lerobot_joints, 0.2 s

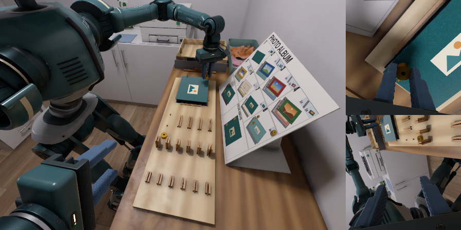R joints 124 96 -117 114 -31 77 16, 333 -277 1064, 0 89 -47, 0 -47 -89, 51. L joints 93 53 -95 93 -88 87 160, 493 284 923, 0 -1 -100, -87 -49 1, 20. Torso joints 360. Base. Camera 476 -388 1316, -15 69 -71, 98 20 -2
{"right_j1.pos": 123.8, "right_j2.pos": 95.5, "right_j3.pos": -116.6, "right_j4.pos": 113.9, "right_j5.pos": -30.8, "right_j6.pos": 77.0, "right_j7.pos": 15.9, "right_grip.pos": 46, "left_j1.pos": 93.0, "left_j2.pos": 53.0, "left_j3.pos": -94.9, "left_j4.pos": 93.4, "left_j5.pos": -87.9, "left_j6.pos": 87.3, "left_j7.pos": 159.9, "left_grip.pos": 18, "t1.pos": 360.1, "forward.pos": 0.0, "left.pos": 0.0, "turn_left.pos": 0.0}

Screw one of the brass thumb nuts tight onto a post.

{"right_j1.pos": 123.7, "right_j2.pos": 95.5, "right_j3.pos": -116.7, "right_j4.pos": 113.8, "right_j5.pos": -30.8, "right_j6.pos": 77.1, "right_j7.pos": 15.8, "right_grip.pos": 46, "left_j1.pos": 92.8, "left_j2.pos": 53.7, "left_j3.pos": -94.9, "left_j4.pos": 93.1, "left_j5.pos": -88.3, "left_j6.pos": 87.2, "left_j7.pos": 158.7, "left_grip.pos": 0, "t1.pos": 360.1, "forward.pos": 0.2, "left.pos": -0.1, "turn_left.pos": 0.0}
